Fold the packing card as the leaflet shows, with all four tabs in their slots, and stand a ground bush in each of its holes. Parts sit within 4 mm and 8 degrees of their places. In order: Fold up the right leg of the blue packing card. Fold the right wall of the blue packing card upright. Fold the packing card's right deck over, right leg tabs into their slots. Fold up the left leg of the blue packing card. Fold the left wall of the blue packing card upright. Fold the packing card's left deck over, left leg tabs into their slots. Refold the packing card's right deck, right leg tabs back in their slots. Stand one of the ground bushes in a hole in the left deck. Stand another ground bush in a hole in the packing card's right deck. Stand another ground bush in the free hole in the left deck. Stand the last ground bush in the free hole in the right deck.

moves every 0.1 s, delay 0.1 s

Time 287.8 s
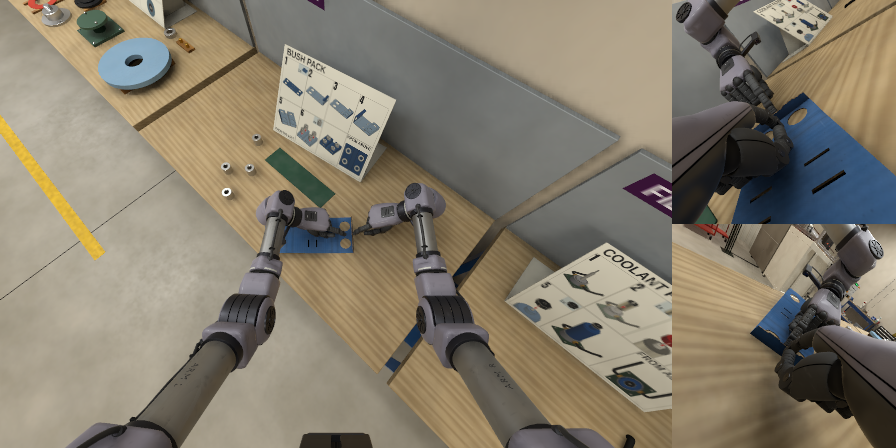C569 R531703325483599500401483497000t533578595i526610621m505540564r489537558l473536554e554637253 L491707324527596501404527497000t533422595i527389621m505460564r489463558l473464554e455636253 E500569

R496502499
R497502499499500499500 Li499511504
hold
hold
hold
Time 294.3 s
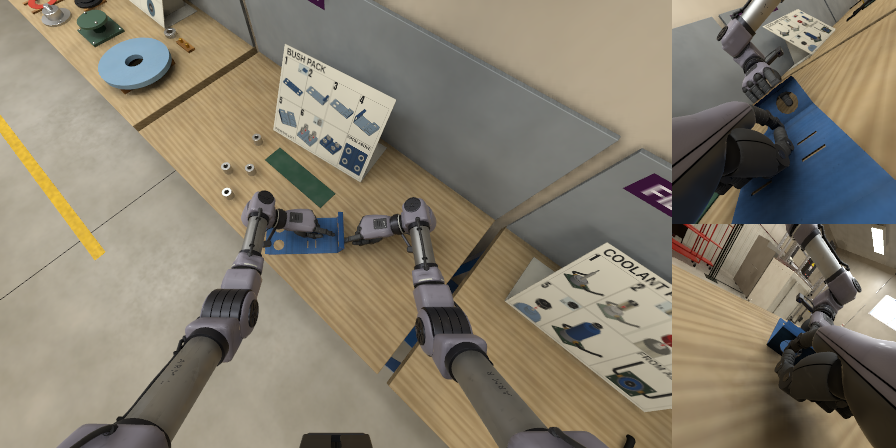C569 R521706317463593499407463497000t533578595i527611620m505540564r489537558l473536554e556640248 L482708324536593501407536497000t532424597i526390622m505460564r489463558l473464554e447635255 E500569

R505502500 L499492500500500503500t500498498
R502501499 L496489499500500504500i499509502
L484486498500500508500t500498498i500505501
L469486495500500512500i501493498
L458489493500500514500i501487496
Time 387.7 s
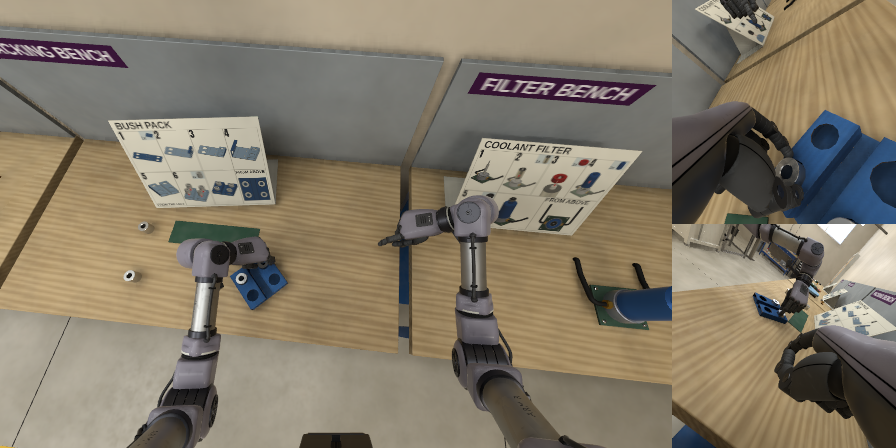C569 R548679305483598500402483500000t533578594i526610621m505540564r489537558l473536554e574649230 L444700293500600499406500465021t515480624i522432626m505455563r488457555l472460551e428652209 E500569

Lt500510500i501487500m500502507r500501506l500501504
Lm500500506r500501505l500501505
Lm500500505r500501505l500501504
Lt500501500m500499504r500501504l500501504
Lt500499500r500501503
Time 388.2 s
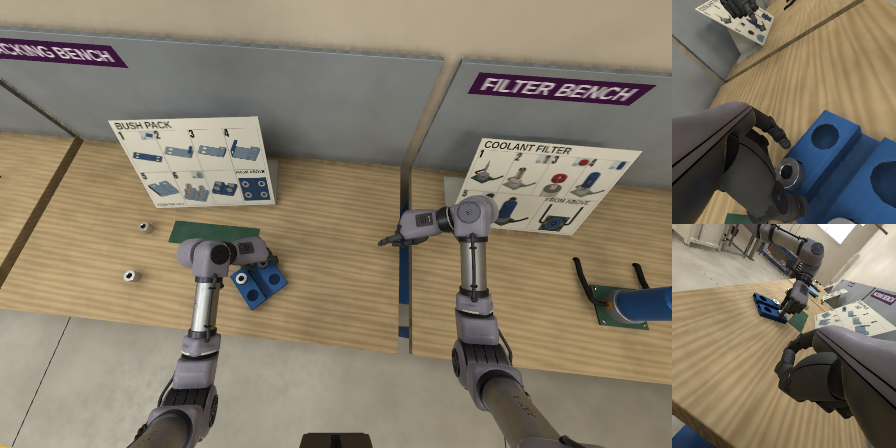C569 R548679305483598500402483500000t533578594i526610621m505540564r489537558l473536554e574649230 L444700293500600499406500465038t515490624i524418626m505457572r489459564l473462558e428652209 E500569

hold
hold
L500497500
L500491500
L498484499
L487479498500498500500
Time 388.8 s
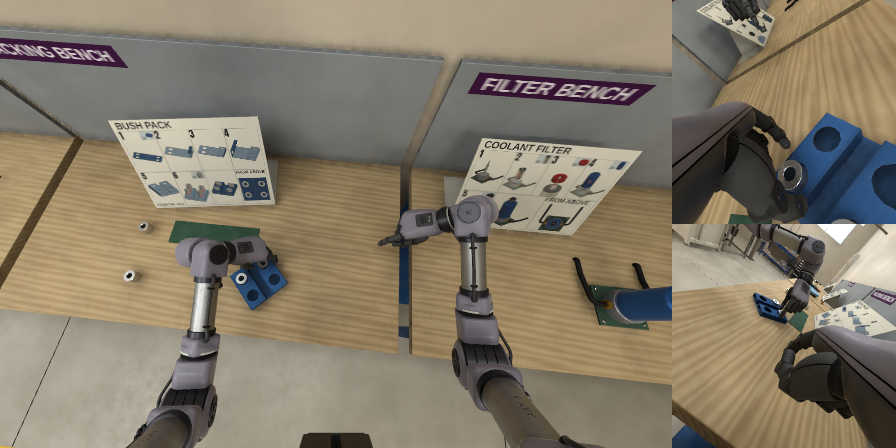C569 R548679305483598500402483500000t533578594i526610621m505540564r489537558l473536554e574649230 L444697293500600499406500465037t515489624i524418626m505456574r489460566l473462559e428652209 E500569

L472478497500496500500
L459486497500494500500
L452495497500493500500
L448500496500493500500
L447501496500493500500
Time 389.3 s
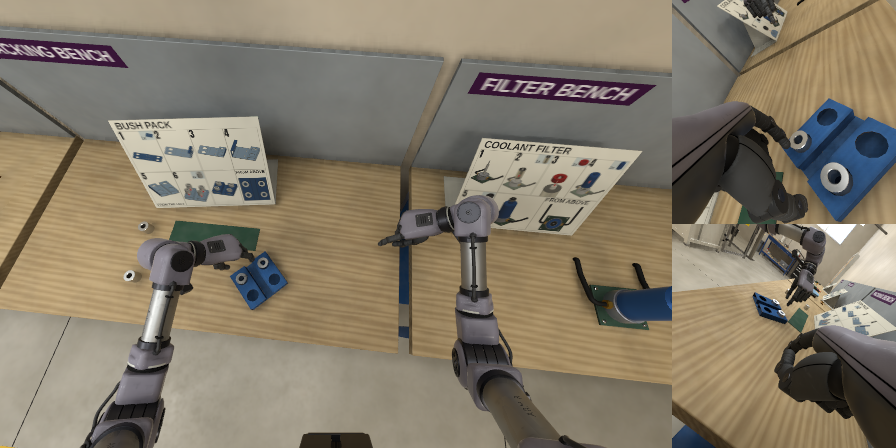C569 R548679305483598500402483500000t533578594i526610621m505540564r489537558l473536554e574649230 L425690292500600500410500457037t515489624i524418626m505456574r489460566l473462559e407645204 E500569

L448501496500493500500
L449500496501492500500
L449500496501492500500
L449500495500493500500
L448500496500493500500
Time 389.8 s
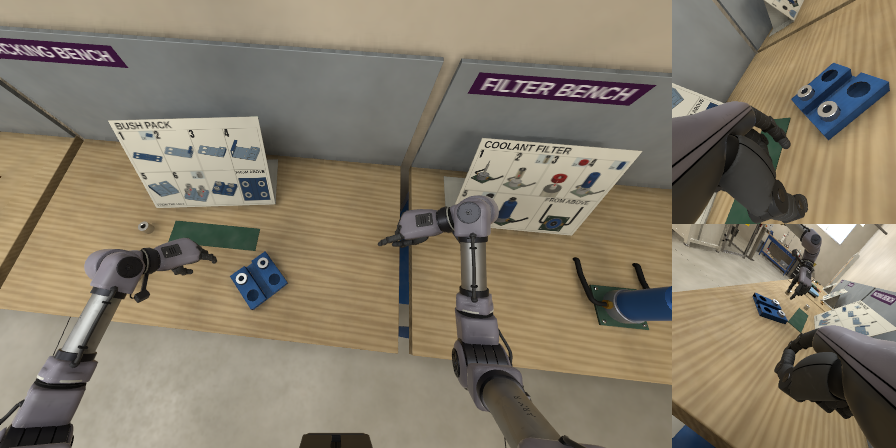C569 R548679305482598500402482500000t533578594i526610621m505540564r489537558l473536554e574649230 L398690290500600500417500445037t515489624i524418626m505456574r489460566l473462559e381626200 E500569

L448500496500493500500
L449500496500493500500
L449500496500493500500
L449500497500492500500
L449500496500492500500
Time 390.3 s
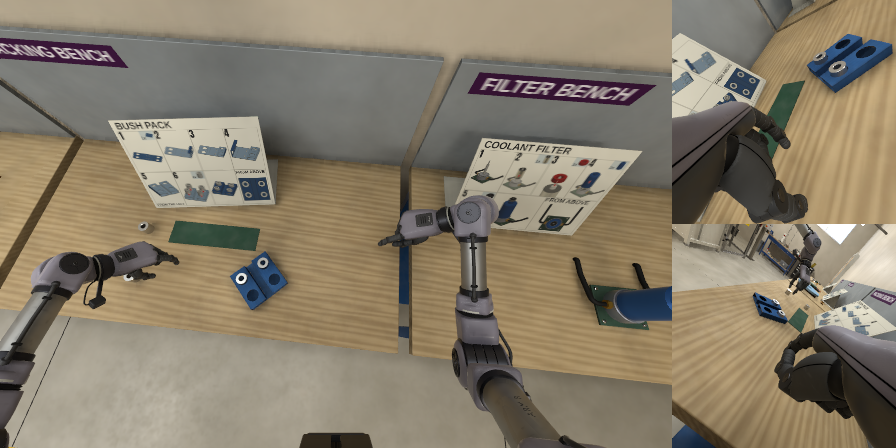C569 R548679305483598500402483500000t533578594i526610621m505540564r489537558l473536554e574649230 L370690287500600500425500434037t515489624i524418626m505456574r489460566l473462559e370611202 E500569

L451500496500493501500
L449501496500493501500
L451505496500493501500
L459510497500494501500
L477509498500497500500
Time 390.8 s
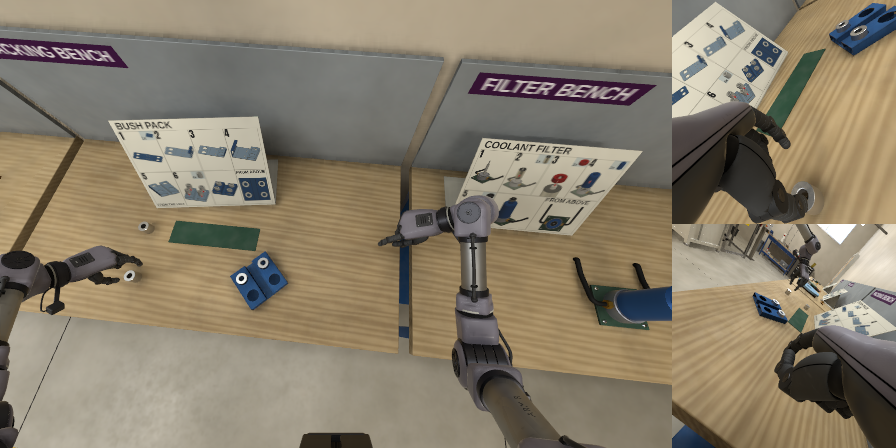C569 R548679305483598500402483500000t533578594i526610621m505540564r489537558l473536554e574649230 L343691285500600500434500425037t515489624i524418626m505456574r489460566l473462559e370610210 E500569

hold
hold
L500501499
L500502500t500499500i500502500
L502510498t500495500i499505500
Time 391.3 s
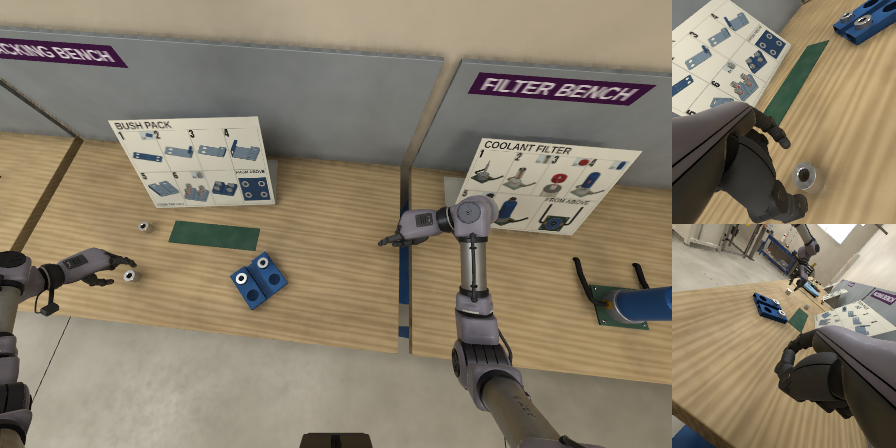C569 R548679305483598500402483500000t533578594i526610621m505540564r489537558l473536554e574649230 L339693285500600500435500424037t515489624i524418626m505456574r489460566l473462559e372612215 E500569

L503519496t500492500i499509500
L503520496t500489500i499510500
L501515499t500490500i499511500
Lt500491500i499510500
Lt500492500i499505500
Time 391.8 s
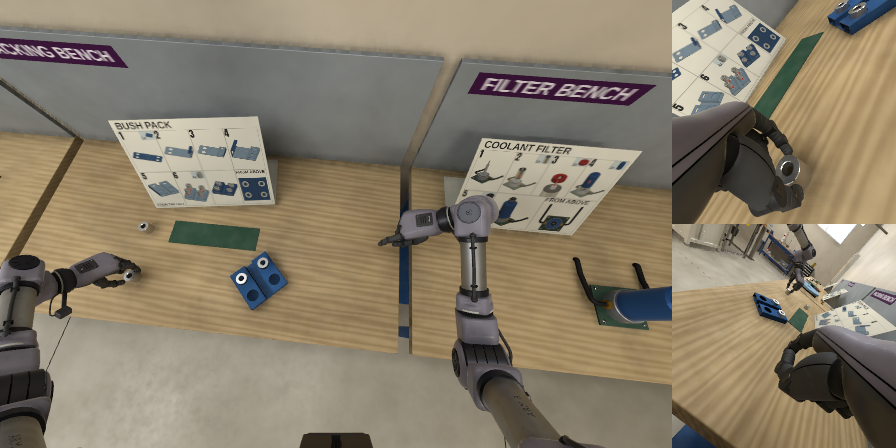C569 R548679305483598500402483500000t533578594i526610621m505540564r489537558l473536554e574649230 L340701284500600500435501424019t515478624i522431626m505456574r489460566l473462559e375616219 E500569

Lt500501500i500503499
Lt501494498i499510497m500500498r500500499l500500499
L500499500t502488496i499517494m500500497r500500497l500500497
L500494500t502482495i499518494
L501478500t502480495i498518494m500500497r500500497
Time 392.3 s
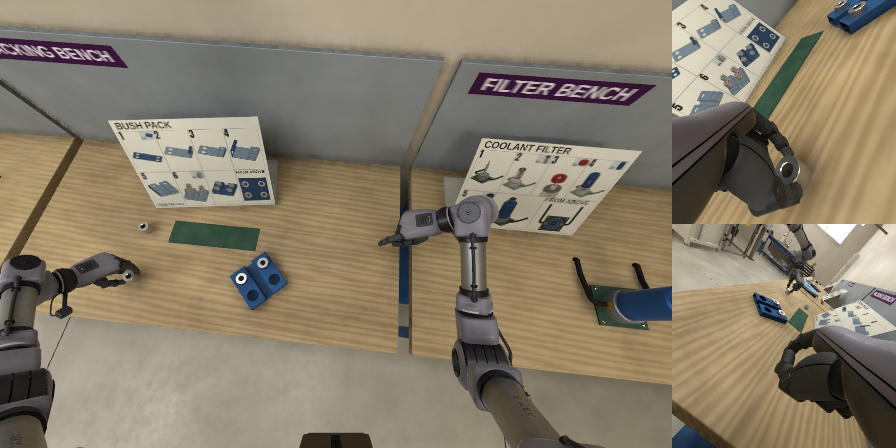C569 R548679305483598500402483500000t533578594i526610621m505540564r489537558l473536554e574649230 L340701284500600500435500424016t515477624i522435625m505456572r489460564l473462558e375617219 E500569

L506465499500502501500m500500497r500500497l500500498
L522469496500507500500t503479495i498519494m500500497l500500498
L541483494500512499500t504480495i498520493m500500497r500500497l500500498
L551494493500514499500t505480495m500500497r500499497l500500498
L551498492500514499500m500500497l500499498
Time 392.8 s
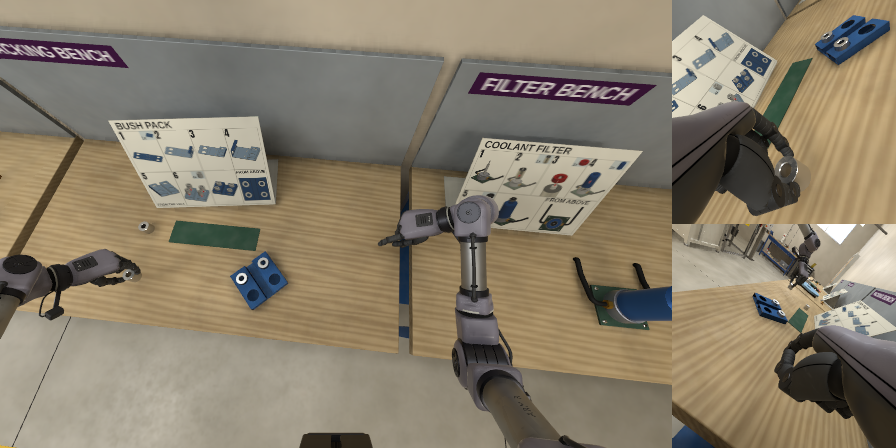C569 R548679305482598500402482500000t533578594i526610621m505540564r489537558l473536554e574649230 L353689282499600500427499432015t513475624i522435625m505456568r489460560l473462555e367605205 E500569

L550499492500515499500
L551499492500515499500m500500497r500499498l500499498
L551499493500515499500
L551499493500515499500
L550500493500515500500m500499499r500499499l500499499
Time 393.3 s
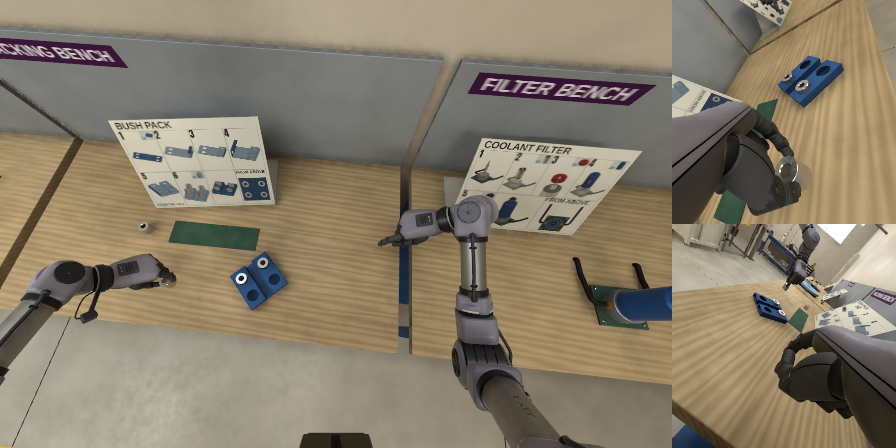C569 R548679305483598500402483500000t533578594i526610621m505540564r489537558l473536554e574649230 L380688277500600500411500455015t514475624i522435625m505456563r488458557l473461552e366601199 E500569

L549500492500515500500
L551499492500515499500
L550499492500514499500
L551500493500514500500
L551500493500515500500
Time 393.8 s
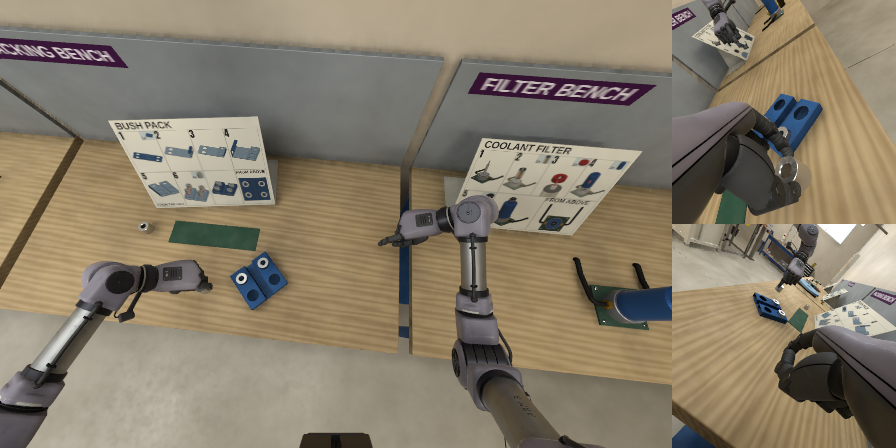C569 R548679305483598500402483500000t533578594i526610621m505540564r489537558l473536554e574649230 L407689273500600500402500481016t514475624i522435625m505455563r488457556l472460551e374615195 E500569

L551500493500515500500
L550501492500514500500
L546505492499513500500
L538509494499511500500
L521511497500507500500
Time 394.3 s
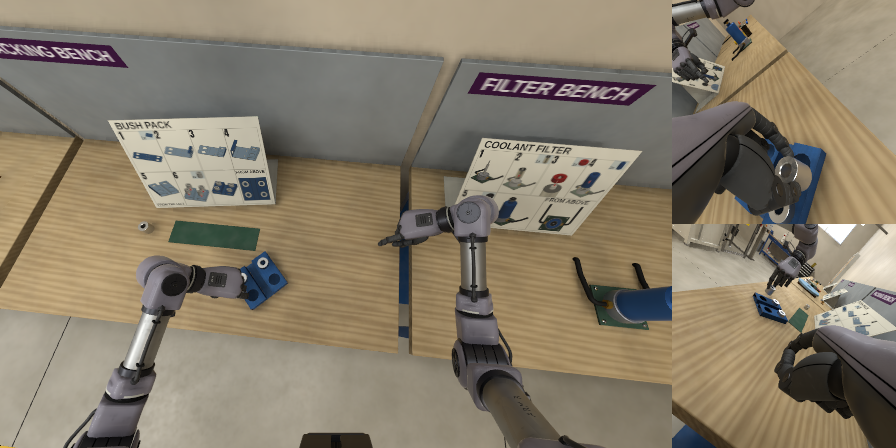C569 R548679305483598500402483500000t533578594i526610621m505540564r489537558l473536554e574649230 L433690269500600500400500507015t514475624i522435625m505455563r488457556l472460551e400641194 E500569

L506510499
L499506500
hold
hold
L500499500
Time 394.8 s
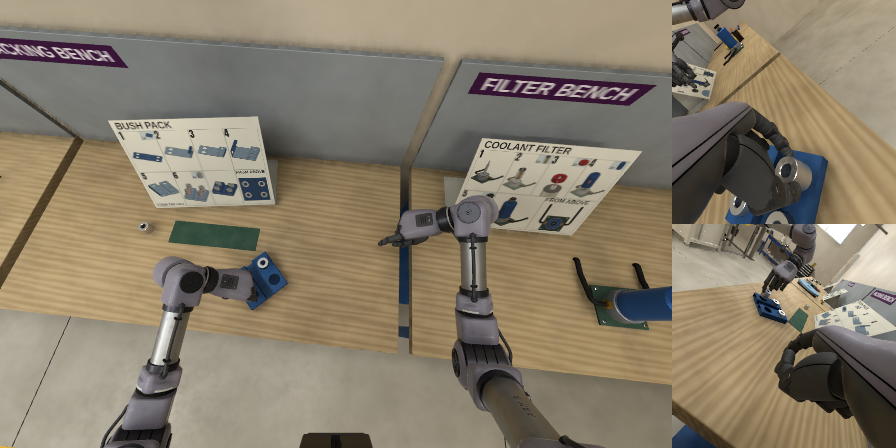C569 R548679305483598500402483500000t533578594i526610621m505540564r489537558l473536554e574649230 L436694269500600500401500511015t514475624i522435625m505455563r488457556l472460551e411646194 E500569

L500499500
L502500501t505480495l500499500
L504500502
L505500502
L503501501
L501503500
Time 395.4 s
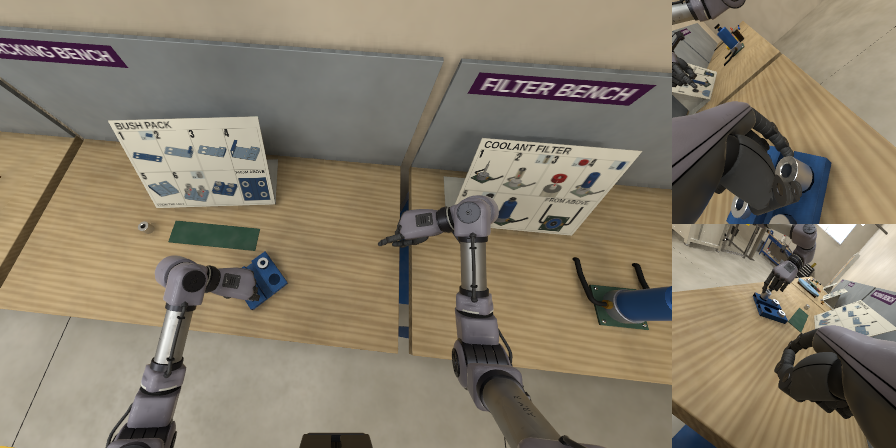C569 R548679305483598500402483500000t533578594i526610621m505540564r489537558l473536554e574649230 L438694269500600501401500511016t515475624i522435625m505455563r488457556l472460551e413647195 E500569

L500505500
L500505501
L500505501
L500505500
L500505500
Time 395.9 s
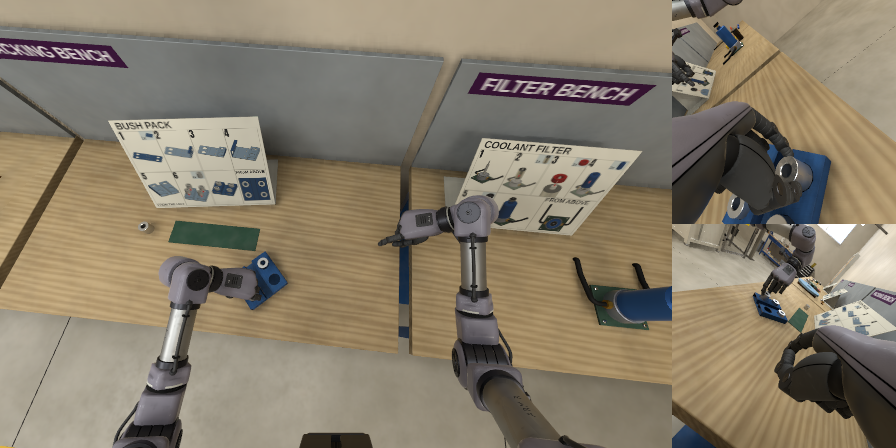C569 R548679305483598500402483500000t533578594i526610621m505540564r489537558l473536554e574649230 L438697270500600500401500511016t515476624i522435625m505455563r488457556l472460551e415648195 E500569

L499505500
L500505500
L500505500
L500505500
L500504500
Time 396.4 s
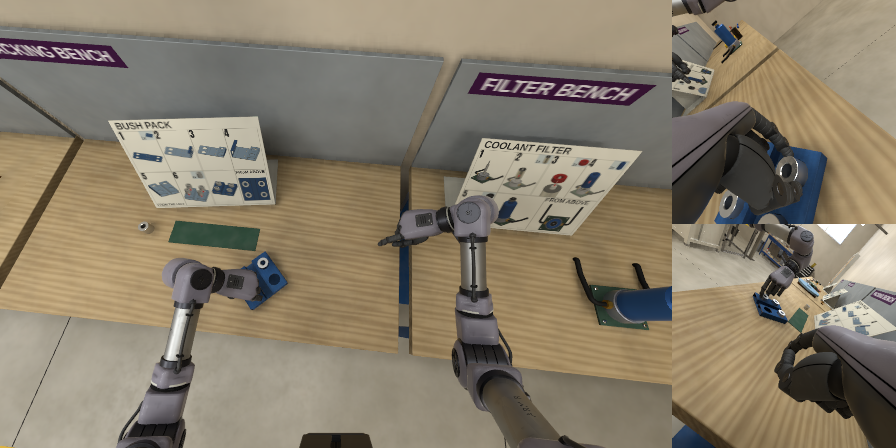C569 R548679305483598500402483500000t533578594i526610621m505540564r489537558l473536554e574649230 L438700269500600500401500511016t515476624i522435625m505455563r488457556l472460551e417649195 E500569

hold
L500499500
hold
L500500501
hold
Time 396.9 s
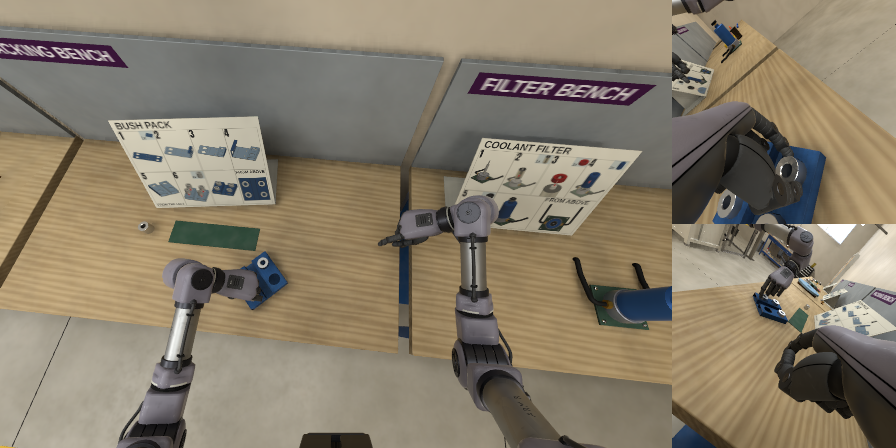C569 R548679305483598500402483500000t533578594i526610621m505540564r489537558l473536554e574649230 L438700269500600500401500511016t515476624i522435625m505455563r488457556l472460551e417649195 E500569

hold
hold
Lt501489498i499510497
Lt500501500i500501500
Li500499500
hold
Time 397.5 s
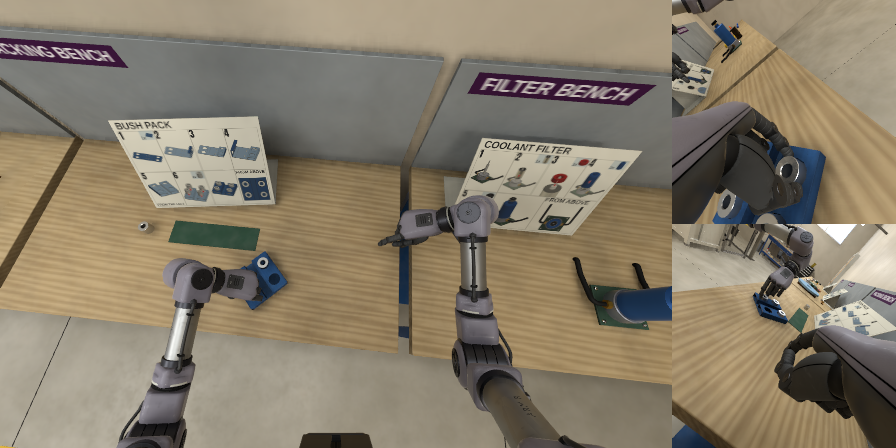C569 R548679305483598500402483500000t533578594i526610621m505540564r489537558l473536554e574649230 L438700269500600500401500511018t515477624i522434626m505455563r488457556l472460551e417649196 E500569

Lt501500500i500499500
Li500499500
Lt500504500i500495500m500500501
L500501500t500508500i501489500m500501505r500502505l500502504
Lt499511500i501487500m500502507r500501505l500501504
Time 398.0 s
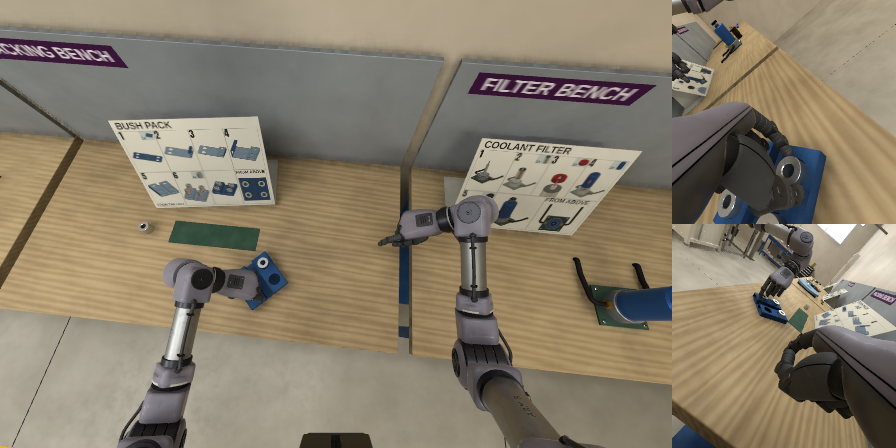C569 R548679305483598500402483500000t533578594i526610621m505540564r489537558l473536554e574649230 L438700269500600500401500511022t515480625i522430626m505455563r488457556l472460551e417649196 E500569

Lt499511500i501486500m500502508r500501505l500501504
Li501489500m500500506r500501506l500501504
Lt500502500i501492500m500499504l500501504
Lm500499503r500501504l500501504
Li500501500
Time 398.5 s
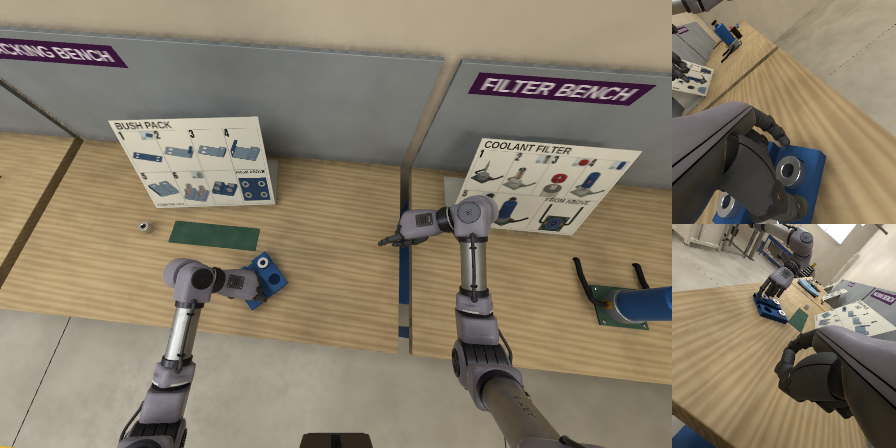C569 R548679305483598500402483500000t533578594i526610621m505540564r489537558l473536554e574649230 L438700269500600500401500511041t514491625i524414626m505456573r489460565l473462558e417649196 E500569

L500499500i500504500
hold
L500494500
L500487500
L496480503500497500500
L487477507499492500500
